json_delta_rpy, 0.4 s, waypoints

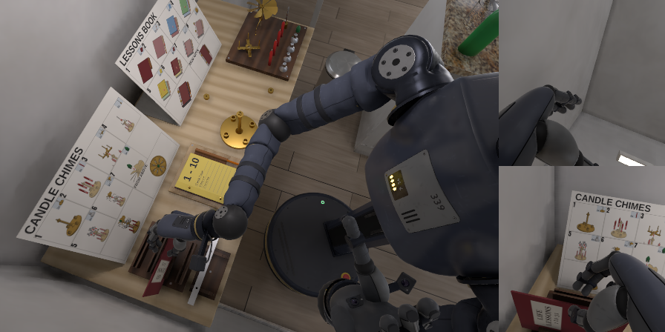R 619 -25 181, 42 32 -85, 78 -61 15, 21, tips 15 29 124, 24 65 125, 6 65 125, -10 40 66, -21 39 60. L 319 83 620, 16 -70 70, -3 -71 -70, 96, tips 15 12 123, 21 -106 124, 4 -106 125, -13 -107 122, -28 -104 102. Camera 462 65 898, -12 -35 -93, -98 20 6

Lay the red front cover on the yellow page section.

{"right": {"position": {"x": 6.1, "y": 11.1, "z": -2.2}, "rotation": {"roll": -1.1, "pitch": -0.3, "yaw": 2.5}, "thumb": {"thumb_x": 0.1, "thumb_y": -0.1, "thumb_z": 0.0}, "index": {"index_x": 0.1, "index_y": -0.8, "index_z": -0.2}, "middle": {"middle_x": 0.0, "middle_y": -0.2, "middle_z": -0.1}, "ring": {"ring_x": 0.0, "ring_y": -0.1, "ring_z": -0.8}, "little": {"little_x": 0.2, "little_y": 0.0, "little_z": 0.1}}, "left": {"position": {"x": -0.5, "y": -0.4, "z": 0.3}, "rotation": {"roll": 0.0, "pitch": -0.1, "yaw": 0.0}}}
